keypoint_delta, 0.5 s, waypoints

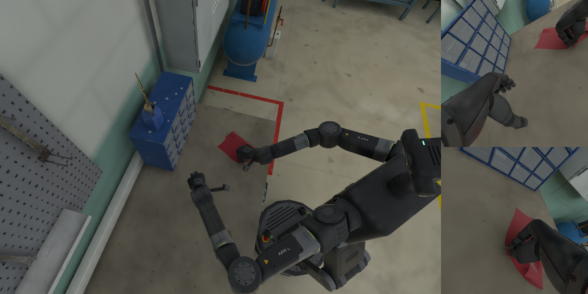R 156 1154 547, 0 100 0, -69 0 73, 0, tips 14 38 125, 19 50 125, 5 50 126, -13 47 122, -27 49 109. L -47 1050 355, 1 100 -1, 27 -1 -96, 80, tips 15 1 125, 21 -94 125, 4 -95 125, -13 -95 122, -27 -94 107. Camera 1169, 3 88 48, 100 -4 0

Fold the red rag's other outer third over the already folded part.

R508496510488500484488500484t504522491i500488495m500494497r500500500l500500500 L499500500500499504502499495t500500500i500500500m500500500r500500500l500499499
